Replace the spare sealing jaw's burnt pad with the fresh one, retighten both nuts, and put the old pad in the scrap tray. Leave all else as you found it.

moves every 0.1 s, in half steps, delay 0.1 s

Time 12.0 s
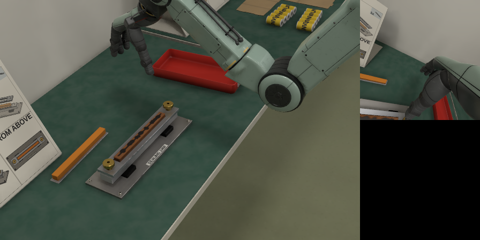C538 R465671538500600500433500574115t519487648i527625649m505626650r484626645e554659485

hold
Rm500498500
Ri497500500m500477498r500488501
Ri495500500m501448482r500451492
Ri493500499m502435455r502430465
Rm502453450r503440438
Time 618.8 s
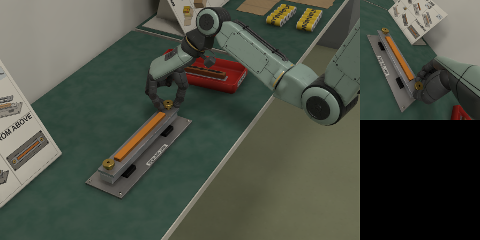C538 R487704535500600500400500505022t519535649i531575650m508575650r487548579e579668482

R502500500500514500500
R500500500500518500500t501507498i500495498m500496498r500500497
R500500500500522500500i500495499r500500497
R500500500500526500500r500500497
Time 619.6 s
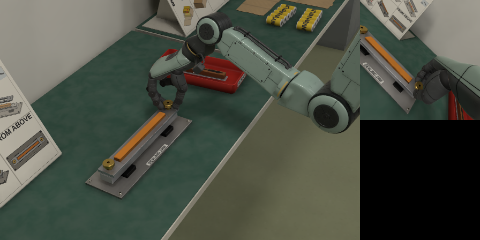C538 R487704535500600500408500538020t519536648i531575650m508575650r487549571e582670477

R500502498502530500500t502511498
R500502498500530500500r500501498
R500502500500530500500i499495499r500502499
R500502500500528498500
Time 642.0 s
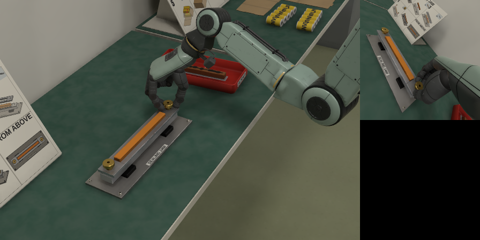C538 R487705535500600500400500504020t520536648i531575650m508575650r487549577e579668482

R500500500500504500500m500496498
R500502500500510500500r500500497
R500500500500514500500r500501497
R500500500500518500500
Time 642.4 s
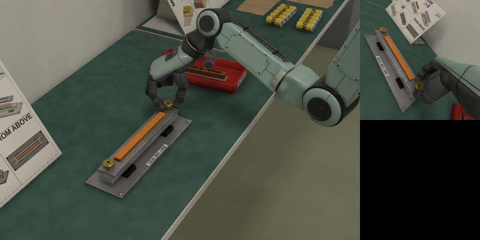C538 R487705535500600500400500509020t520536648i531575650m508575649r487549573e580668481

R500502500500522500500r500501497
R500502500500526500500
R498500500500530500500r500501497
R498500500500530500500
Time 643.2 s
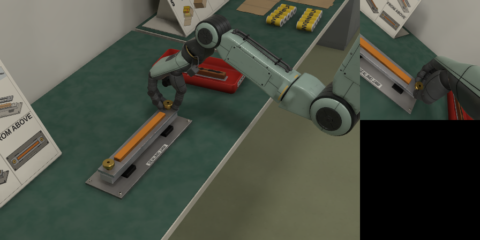C538 R487705535500600500413500549020t519536648i531574649m508574650r487551568e583670475

R500500500500528500500
R498500500500530500500m500495498
R500500500500530498500
R500500498500530498500
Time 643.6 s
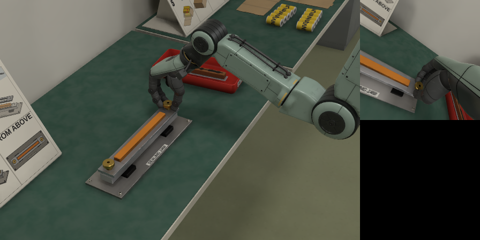C538 R487705535500600500426500567020t519536648i531574649m508574650r487551568e582670473

R498502500500530500500
R498500500500530500500t501510498
R500500500500530500500t502511498
R498502500500528500500
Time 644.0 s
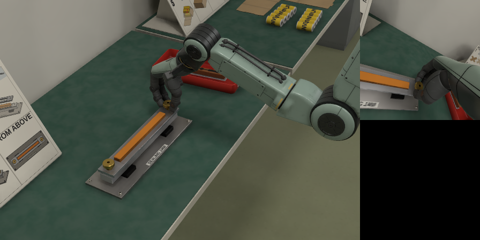C538 R487705535500600500443500582019t519536648i531575650m508574650r487551568e580670472

R498502498500528498500
R498500498500530498500
R498502500500530500500
R498502500500528500500
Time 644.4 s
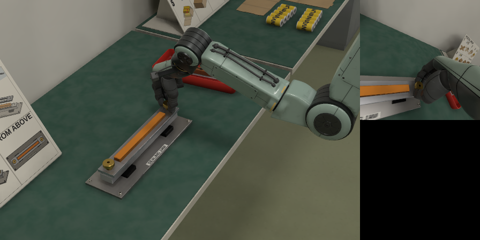C538 R487705535500600500464500593019t520536649i531575650m508575650r487551568e577669472

R498502500500526498500
R498502500500524498500
R500502500500520500500
R500502500500516500500
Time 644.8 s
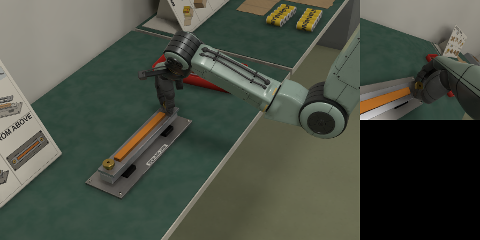C538 R487705535500600500482500598019t520536649i531575650m508575650r487551568e573668473

R498500500500512498500
hold
R498502500500502500500
hold
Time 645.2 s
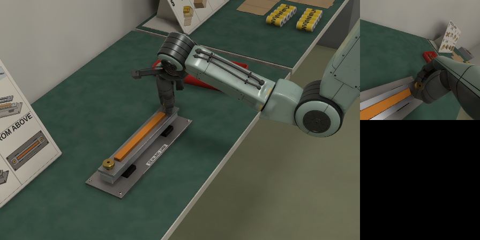C538 R487705535500600500490500599019t520536649i531575650m508575650r487551568e572668473

hold
Rt501508498i499497499m500496498
Rt500503500i500499500m500498500
Rt500499500i500501500m500501500
hold
Rt500499500i500501500m500501500
Ri500501500m500501500
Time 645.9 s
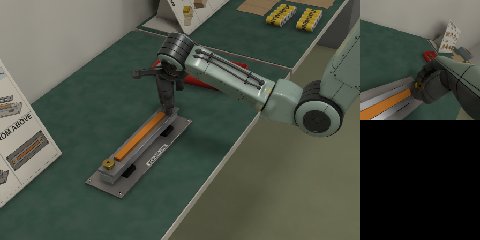C538 R486705535500600500490500599023t519534649i531576650m508576650r487551568e572668473

Rt501497500i500503500m500503500
Rt501494500i500506500m500508500r500499503
Rt501493500i500506500r500497507
Rt500493500m500504500r500497508
Rr500498507
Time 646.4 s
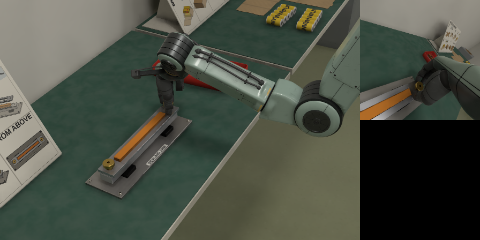C538 R486705535500600500490500599034t520530649i531582650m508584650r487549572e572667473

Rr500500505
Rr500500504
R502500500500492500500
R502502500500484500500i500501500r500500501
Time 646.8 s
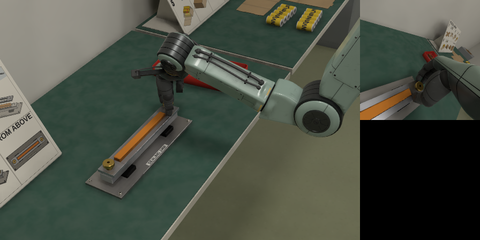C538 R486705535500600500489500599037t519527649i531583650m508584650r487548579e572668473

R502502500500476500500t500499500
R500500500500466500500i500501500m500501500
R500500500500458500500
R500500500500450500500i500501500
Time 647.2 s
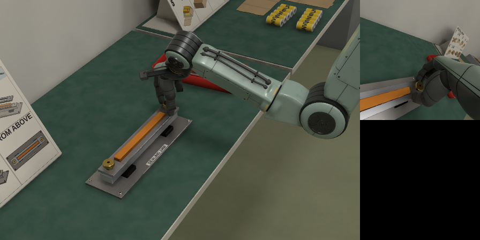C538 R487705535501600500468500595039t520526649i531584650m508584650r487548580e577669472

R500498502500448502500t500501500
R502498500500448502500
R502498500500446502500
R500498502500446500500t500501500
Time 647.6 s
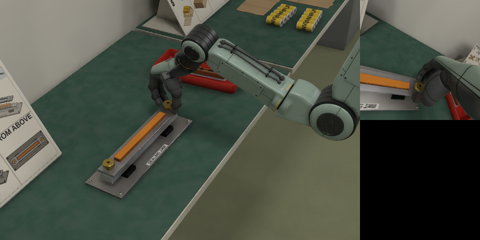C538 R487705534501600500433500574039t520527649i531585650m508585650r487548580e582670473

R500500502500448500500
R500500502500448502500t499501500i500499500m500499500
R500500502498448502500t500503500m500498500
R500500502498450500500t500501500m500499500
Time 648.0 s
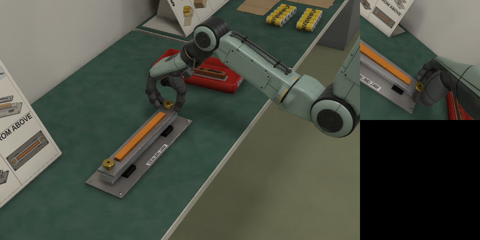C538 R487705535500600501409500541038t520528649i531584650m508584650r487548580e582670477

R500500502500456500500t500502500m500499500
R500500500500462500500t499500500
R500498500498472500500
R502500500498480500500t500499500
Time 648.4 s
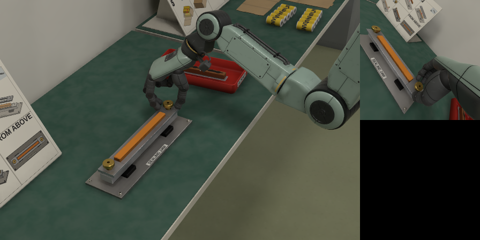C538 R487705535500600501401500510035t519529649i531584650m508583650r487548580e579668482

Rm500501500
R500500500500498500500
hold
hold
Rt500501500i500499500m500498500
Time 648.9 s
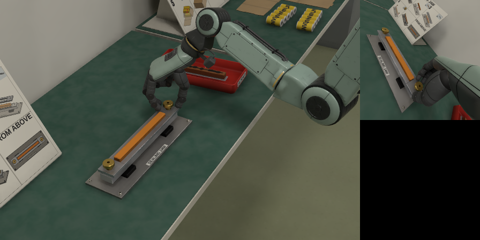C538 R487705535500600500400500504036t519529649i531584650m508584650r487548580e579668483

R500502500t500502500
Rt500506499i500498500m500497499r500501498
Rt500502500m500497500r500500501
Rt500504500i500495500m500495500r500500501
Rt500506500i500492500
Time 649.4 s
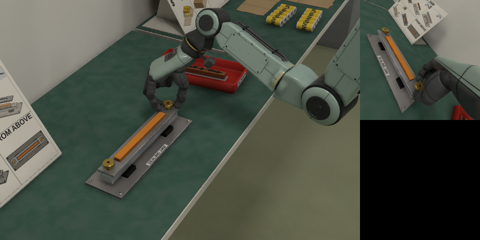C538 R487705535500600500400500504030t520532648i531582650m508580650r487548579e579668483

Rt500503500i500491500m500495500
Rt500498500i500496500m500495500
Ri500501500m500495500
Rt500505499i499498499m500499499r500500499
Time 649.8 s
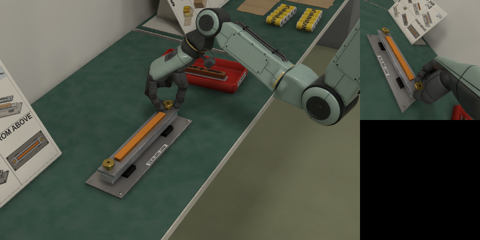C538 R487705535500600500400500504023t519533649i531575650m508575650r487548580e579668483

Rt501510498i499496499m500498498r500500496
Rt501508499i499497500m500499499
Rt500505499r500500496
R500500500500504500500t500505499i500497499m500497499r500500497
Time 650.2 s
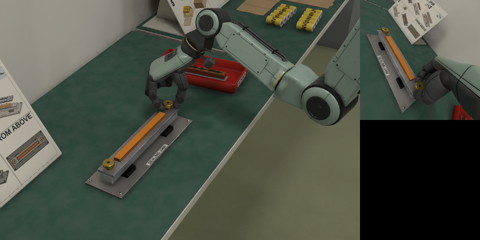C538 R487705535500600500400500504021t520535648i530575650m508575650r487548576e579668483

R500500500500508500500t500507498i500496498r500500497
R500500500500512500500r500500497
R500500500500516500500t501508499i499495499m500496499r500501497
R500498500500520500500r500501497
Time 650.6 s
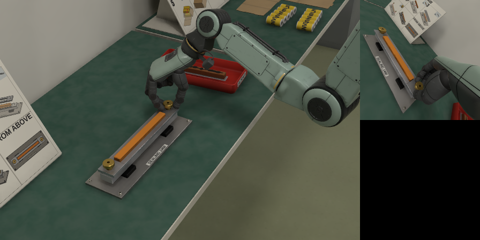C538 R487705535500600500401500511021t519535648i531574649m508575650r487549573e580668481

R500498500500524500500
R500500500500528500500t502508498m500496498r500501497
R500500500500530500500
R500500500502530500500
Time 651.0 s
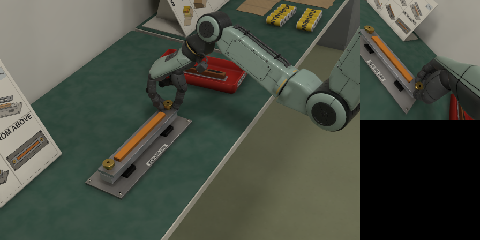C538 R487705535500600500405500530021t518535649i531574650m508575650r487550569e582669478

R500500500502528500500r500502499
R500500498500528500500
R500500498500530500500
R500500500500530500500
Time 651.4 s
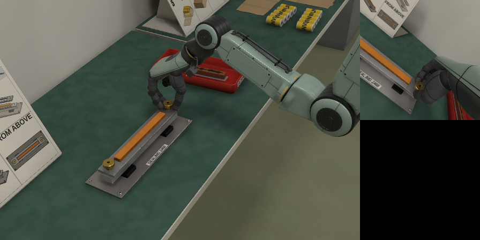C538 R487705535500600500414500551021t518535649i531574650m508575650r487552568e583670475

R500498500500530500500t503510498
R500498500500530498500t503509498
R500500500500530498500t503508498
R500500500502530500500t502508498
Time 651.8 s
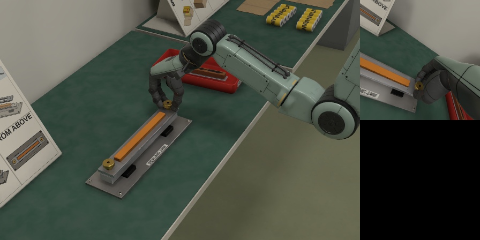C538 R487705535500600499428501569020t519535649i531574650m508575649r487552568e582670473

R500500498502528500500m500497499
R498500498500528500500
R498500500500530500500
R500500500500530500500t503510497i499494498m500495498
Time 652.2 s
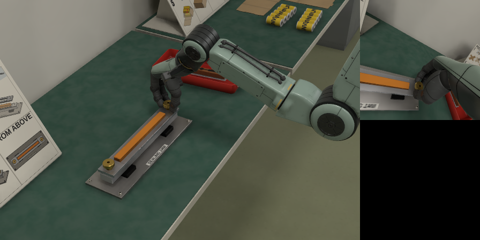C538 R487705535500600500446500584021t519535648i531574650m508575650r487552568e580670472

R500500500500530498500t503512497
R500500500500530498500
R498500498500528500500i499494498
R498500500500526500500
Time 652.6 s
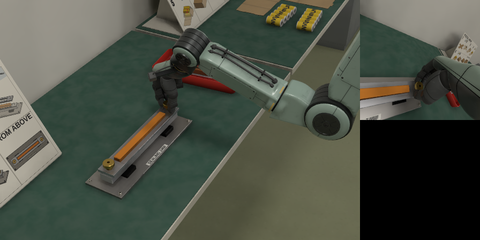C538 R487705535500600500466500594020t519535648i531574650m508575649r487552568e576669472

R498500500500526500500
R498500498500522498500
R498498498500518498500
R500500500500512500500
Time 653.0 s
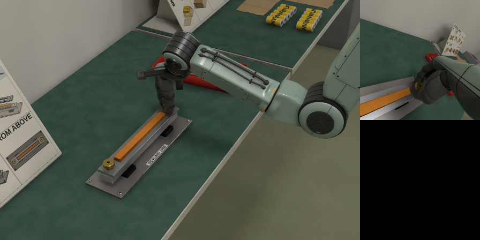C538 R487705535500600500484500599020t519536648i531574650m508575649r487552568e573668473

R500500500500508500500
hold
hold
Rt503508498i499495499m499496499
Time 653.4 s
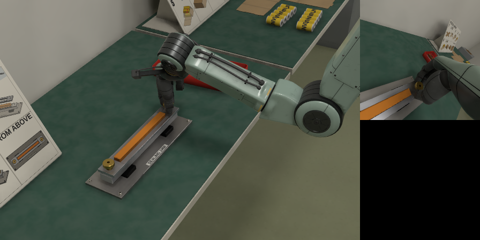C538 R487705535500600500490500599020t519536648i531574650m508575649r487552568e572668473

Rt501503500i500498500m500499500
Rt500499500i500501500m500501500
hold
Rt500499500i500501500m500501500
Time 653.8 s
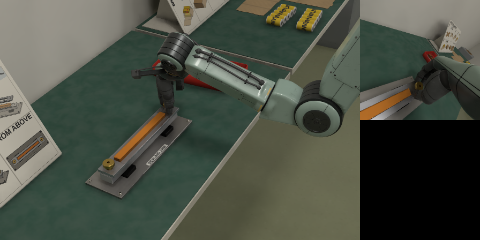C538 R487705535500600500489500599023t519534649i531576650m508577650r487552568e572667473

Ri500501500m500501500
Rt500497500i500503500m500503500
Rt500495500i500507500m500507500r500498503
Rr500497507
Rt501498500m500504500r500497508
Rr500498507
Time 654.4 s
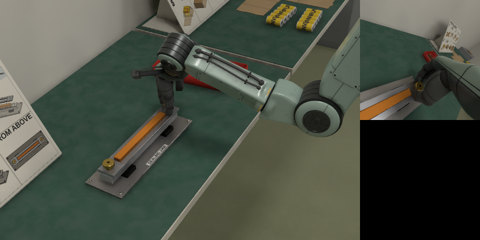C538 R486705535500600500489500599035t519529649i531582650m508583650r487549572e572667473

Rr500499505
Ri499501500
R500500500500494500500r500500502
R500500500500484500500t500499500
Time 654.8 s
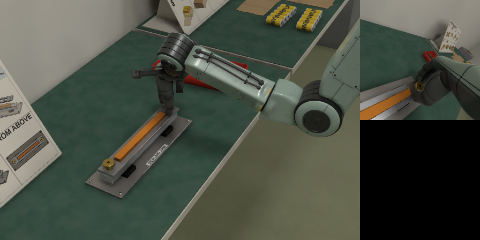C538 R486705535500600500489500599035t519529649i531583650m508583650r487548579e572668473

R500500500500474500500
R500498500500466500500i500501500m500501500
R502498500500458500500
R502500500500452502500t500499500
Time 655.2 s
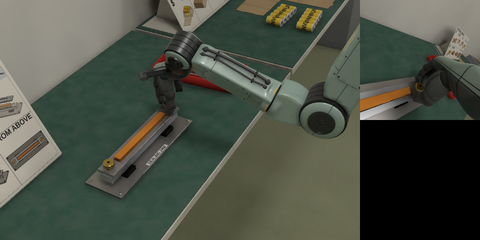C538 R486705535501600500467500594036t520528649i530584650m508584650r487548579e577669472

R502500500500448502500
R502500500500446500500
R500498502500448500500
R500498502498448502500
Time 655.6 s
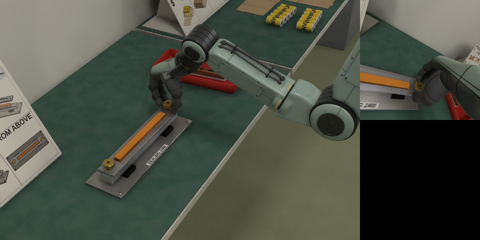C538 R487705535501600501433500574038t520528649i530584650m508584650r487548579e582670473

R500500500498448502500
R502500502500448500500i500499500
R502500502500448500500t500501500
R500502500498448502500m500499500
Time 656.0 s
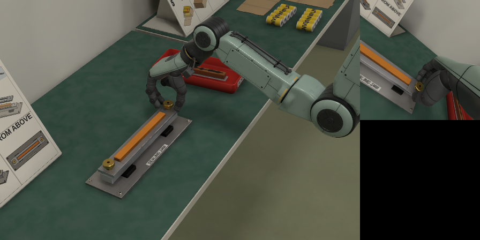C538 R487705535501600501409500542037t520528648i530584650m508584650r487548579e582670477

R500502500498454500500
R502500500500464500500
R500500500500472500500
R500500500498480500500
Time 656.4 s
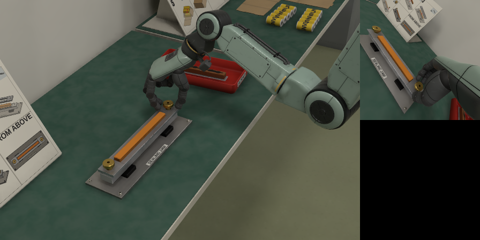C538 R487705535500600501401500510036t520529648i530583650m508583650r487548579e580668481

hold
R500500500500498500500
hold
hold
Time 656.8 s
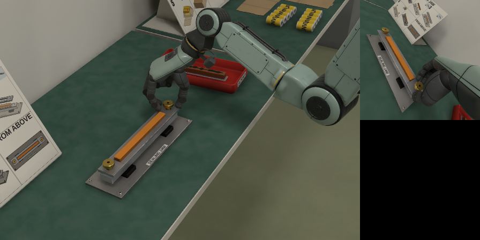C538 R487705535500600500400500504036t520529648i530583650m508583650r487548579e579668483

R500500500i500499500
Rt500504499i500497499m500498499r500500499
Rt500501500i500498500m500499500r500500501
Rt500504500i500495500m500496500
Rt500506501i500493501m500493501r500500501
Rt500509500i500495500m500490500
Rt500504500i500494500m500495500
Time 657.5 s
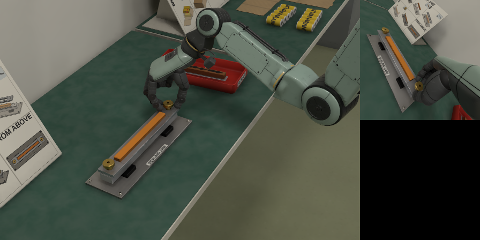C538 R487705535500600500400500504024t520534649i530577650m508578650r487548580e579668483

Rt500500499i500498499m500499499
Rt500504499i500496499m500498499r500500499
Rt501509497i499495498m500496498r500500496
Rt501509498m500497499
Rm500497499r500500496
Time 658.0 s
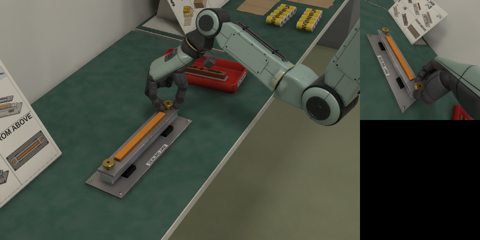C538 R487705535500600500400500504020t520536648i531574650m508575650r487548578e579668482

R500498500500502500500r500500496
R500498500500506500500
R500498500500510500500r500500497
R500498500500514500500r500501497
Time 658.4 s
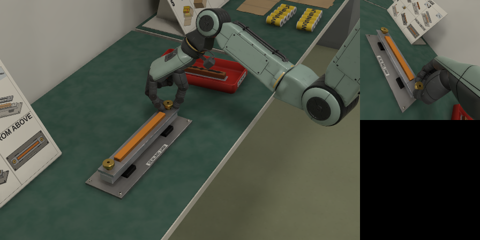C538 R487705535500600500400500507020t520536648i530574650m508575650r487548573e579668482

R500500500500518500500
R500500500500522500500r500501497
R500500500500526500500
R500500500500528500500
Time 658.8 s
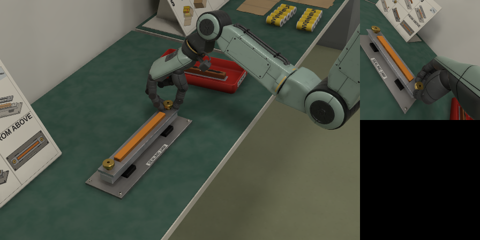C538 R487705535500600500402500522020t519536648i530574650m508575650r487549570e581669479

R498498500500530500500i500496499r500502498
R498500500500530500500
R500500500502530500500
R500500500502530500500t502509498i499496499m499496498
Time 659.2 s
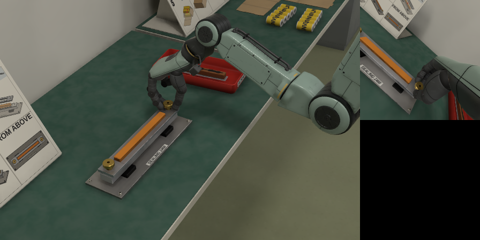C538 R487705535500600499410500543020t519535648i531574650m508575650r487551567e582670476

R498500500500528500500t502510498
R498500500500528500500
R500500500500530500500i499495499
R500500500500530500500t502512497m500496499
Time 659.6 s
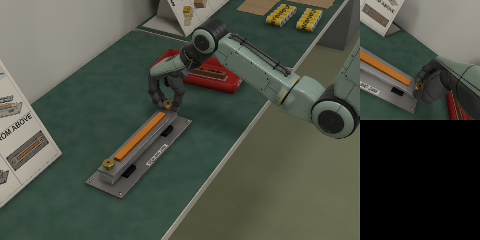C538 R487705535500600500422500563020t519535648i531574650m508574649r487551567e582670474

R498500500500530498500
R498500500500530498500
R498500500502530500500
R500500500502528500500
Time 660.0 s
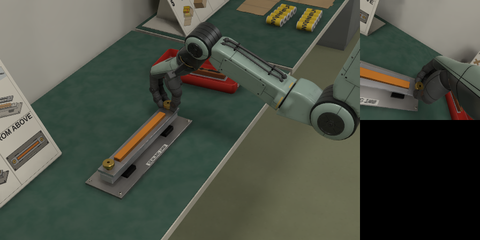C538 R487705535500600500439500579019t519536648i531574650m508574650r487551567e581670473

R500500500500528500500
R498500500500530498500
R498500500500530498500
R500500500500530500500
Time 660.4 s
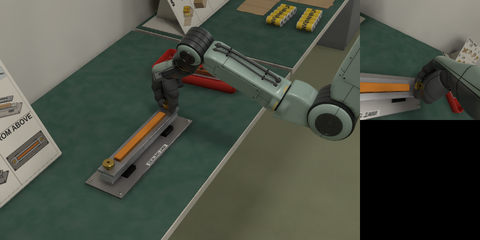C538 R487705535500600500458500591019t519536648i531574650m508574650r487551567e578669472

R500500500500528500500
R498500500500526500500
R498500500500524498500
R500500500500520498500
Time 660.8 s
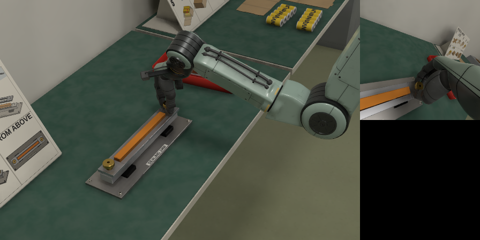C538 R487705535500600500479500598019t519536648i531574650m508575650r487551567e574668473

R500500500500516500500
R500500500500510500500
R500500500500506500500t504511497i499494498
hold
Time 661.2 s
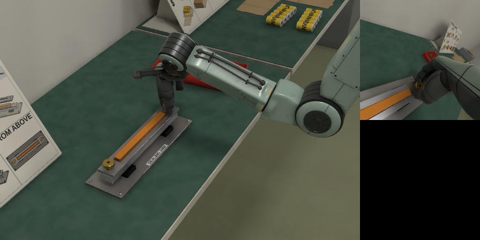C538 R487705535500600500489500599019t519536648i531574650m508575650r487551567e572668473

hold
Rt502508498i499496499m500497499
Rt500503500i500498500m500499500
Rt499500500i500501500m500501500
Rt500499500
Ri500501500m500501500
Rt500499500i500501500m500501500
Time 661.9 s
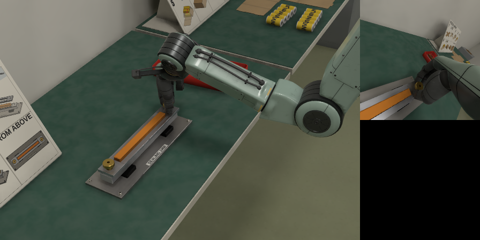C538 R487705535500600500490500599023t519534649i531576650m508576650r487551567e572668473

Rt500497500i500503500m500503500
Rt501493500i500508500m500508500r500499503
Rt500494500m500507500r500497507
Rt500498500r500497508
Ri500503500r500498507
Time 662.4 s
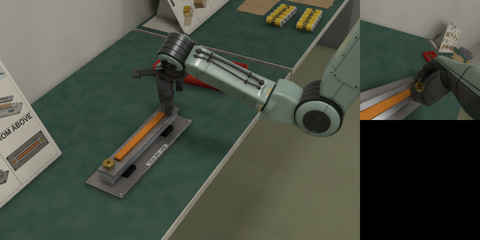C538 R486705535500600500490500599036t519528649i531582650m508584650r487548574e572668473

R500502500r500500505
Ri500502500r500500504
R500502500498494500500
R500502500500484500500t500499500i500502500
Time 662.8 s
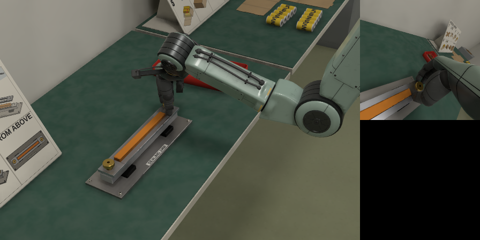C538 R486705535500600500488500599036t519529649i531583650m508584650r487548579e572668473

R502502500500474500500t500499500
R500500500500466500500i500502500
R500500502500458500500i501500500
R502500500500450500500t500499500i500499500m501501500
